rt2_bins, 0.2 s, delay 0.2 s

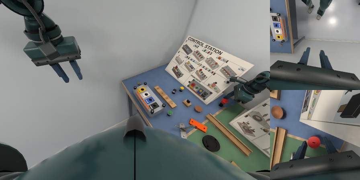R 448 -569 912, 8 16 -98, 86 -51 -1, 56. L 362 216 1194, 0 0 -100, -34 94 0, 33. Base. Head 0 50. Camera 106 0 1429, 64 0 -77, 0 -100 0

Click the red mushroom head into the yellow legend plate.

0 128 128 128 128 128 128 218 128 128 128 128 128 128 177 128 128 128 128 128
